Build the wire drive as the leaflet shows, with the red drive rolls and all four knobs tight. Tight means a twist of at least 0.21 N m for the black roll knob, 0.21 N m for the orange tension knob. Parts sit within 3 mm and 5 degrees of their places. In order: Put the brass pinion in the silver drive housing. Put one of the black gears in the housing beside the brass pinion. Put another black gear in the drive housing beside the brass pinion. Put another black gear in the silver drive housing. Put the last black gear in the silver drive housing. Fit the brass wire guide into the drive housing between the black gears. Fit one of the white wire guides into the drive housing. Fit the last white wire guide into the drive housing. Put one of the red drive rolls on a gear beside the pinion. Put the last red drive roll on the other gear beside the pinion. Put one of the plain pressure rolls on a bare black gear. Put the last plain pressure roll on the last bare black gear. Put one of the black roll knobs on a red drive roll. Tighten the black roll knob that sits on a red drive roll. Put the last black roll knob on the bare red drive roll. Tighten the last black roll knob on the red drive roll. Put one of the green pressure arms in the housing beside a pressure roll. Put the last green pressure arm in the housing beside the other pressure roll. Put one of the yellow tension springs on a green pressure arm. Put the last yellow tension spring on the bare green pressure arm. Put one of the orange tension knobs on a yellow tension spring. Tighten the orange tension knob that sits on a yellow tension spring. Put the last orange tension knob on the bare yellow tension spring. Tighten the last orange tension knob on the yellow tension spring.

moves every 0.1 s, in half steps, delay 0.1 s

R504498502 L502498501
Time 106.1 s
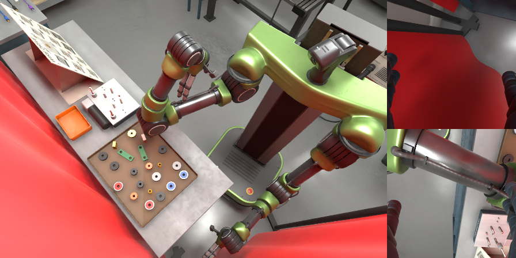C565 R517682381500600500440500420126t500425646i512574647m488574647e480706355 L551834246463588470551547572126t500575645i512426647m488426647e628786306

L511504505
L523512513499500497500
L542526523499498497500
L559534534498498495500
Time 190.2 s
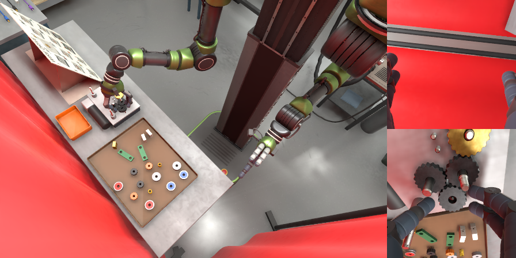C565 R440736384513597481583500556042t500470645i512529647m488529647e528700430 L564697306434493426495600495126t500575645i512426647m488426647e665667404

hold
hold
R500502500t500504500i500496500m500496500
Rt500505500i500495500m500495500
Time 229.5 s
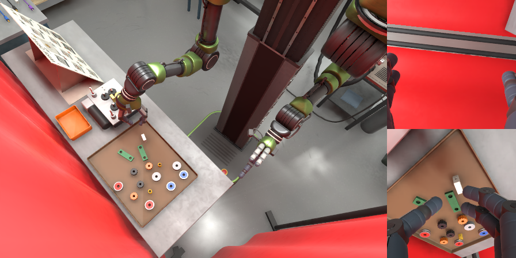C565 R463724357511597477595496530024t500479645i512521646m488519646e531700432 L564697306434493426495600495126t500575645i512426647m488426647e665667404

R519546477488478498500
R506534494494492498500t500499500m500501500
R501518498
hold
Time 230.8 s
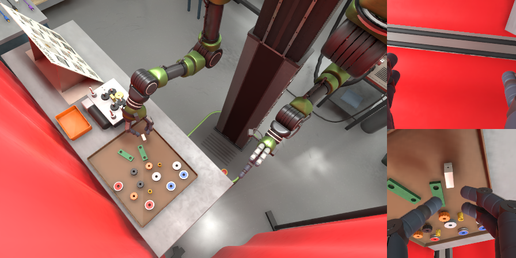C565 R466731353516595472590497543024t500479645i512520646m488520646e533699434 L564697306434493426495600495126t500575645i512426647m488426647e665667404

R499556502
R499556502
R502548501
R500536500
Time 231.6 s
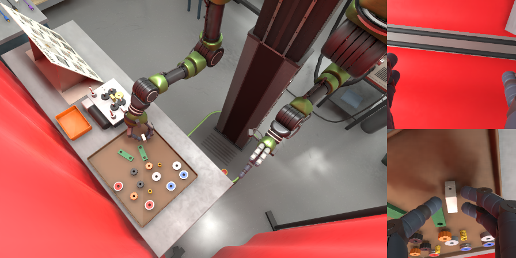C565 R466744353516595472590497543024t500479645i512520646m488520646e535699435 L564697306434493426495600495126t500575645i512426647m488426647e665667404

Rt500504500i500496500m500496500
Rt500505500i500495500m500495500
hold
Rt500505500i500495500m500495500
Rt500505500i500495500m500495500
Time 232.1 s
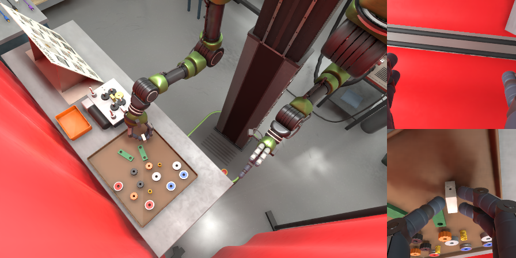C565 R466744353516595472590497543014t500484645i512515646m488515647e535699435 L564697306434493426495600495126t500575645i512426647m488426647e665667404

Rt500505500i500495500m500495500
Rt500501500i500499500m500499500
Rt500509496i500494497m500493497
Rt500517491i500487494m500487494
Rt500522488i500482492m500482492
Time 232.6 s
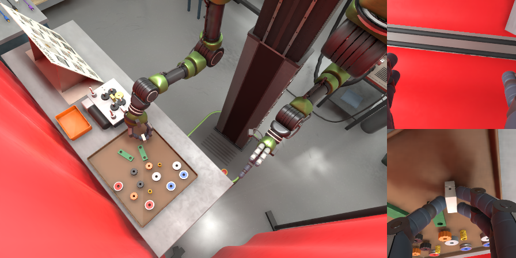C565 R466744353516595472590497543009t500487645i512513647m488513647e535699435 L564697306434493426495600495126t500575645i512426647m488426647e665667404

R500498500m500483492
R500484500i500482492m500482492
R500466500
R499432502500504500500
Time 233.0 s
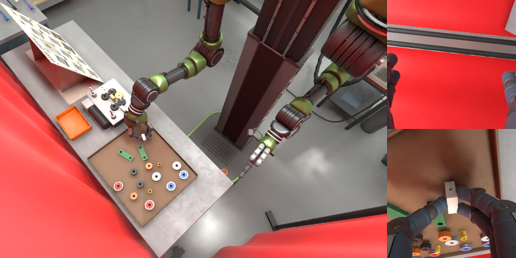C565 R466742353516595472590497543007t500488644i512513646m488512646e534699435 L564697306434493426495600495126t500575645i512426647m488426647e665667404

R498408506500512500500
R489408517500544500500
R481428529498580499500
R474458537496608501500
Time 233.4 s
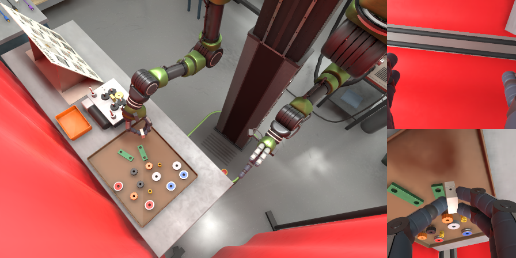C565 R465728354512595470595497530007t500488644i512512646m488512646e534699435 L564697306434493426495600495126t500575645i512426647m488426647e665667404

R470480542492620504500
R468492542489622507500
R468498542484620509500
R469500540474618512500
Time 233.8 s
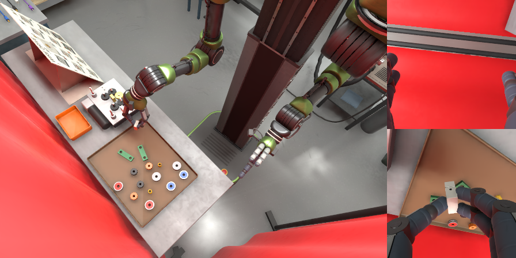C565 R459724361487593464592498462007t500489644i512513646m488512646e535699437 L564697306434493426495600495126t500575645i512426647m488426647e665667404

R470500540467616516500
R473500539459614519500
R472500537452610521500
R472500537444606518500
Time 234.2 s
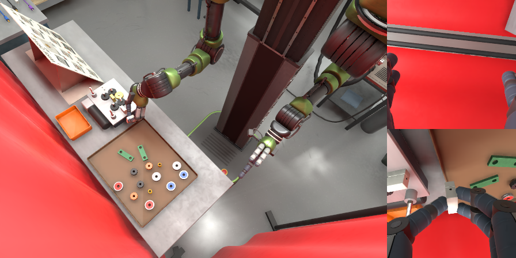C565 R453724368454582466548491413007t500489644i512513646m488512646e536699439 L564697306434493426495600495126t500575645i512426647m488426647e665667404

R470500536438602518500
R469500538434600512500
R469500538431600507500t500519490m500481491
R467498539428598499500
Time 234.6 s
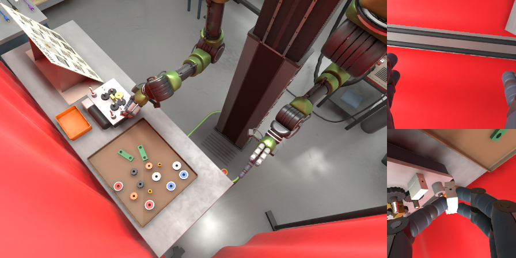C565 R448724374428565475493458409007t500489644i512513646m488512646e536699439 L564697306434493426495600495126t500575645i512426647m488426647e665667404

R465496538426598492500
R464496540424594487500
R462496539423592483500
R463496542425592477500
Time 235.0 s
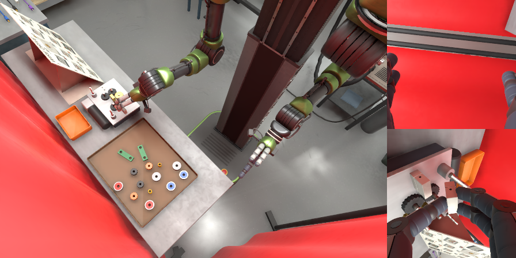C565 R441723381421561492449428453007t500488644i512512646m488512646e535699436 L564697306434493426495600495126t500575645i512426647m488426647e665667404

R462492541426592471500
R462492541427590467500
R459492543426590464500
R459494543429590461500
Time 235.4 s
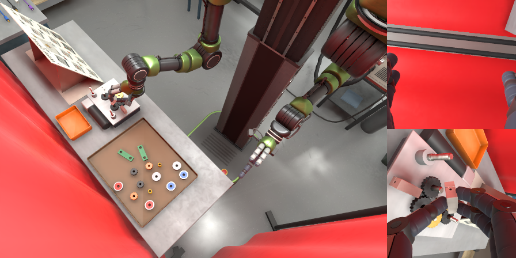C565 R435723389432573503429433521007t500488644i512512646m488512646e530700431 L564697306434493426495600495126t500575645i512426647m488426647e665667404

R459494543432590458500
R461494543439592452500
R461494543444592448500t500519491i500481491
R462494541453594442500
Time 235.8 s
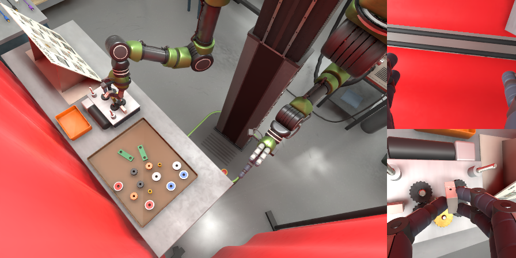C565 R428722396455589502445470578007t500488644i512512646m488512646e519699428 L564697306433493426495600495126t500575645i512426647m488426647e665667404

R462494539459596438500
R463494538466598436500
R463496538471600438500
R465496538482600438500
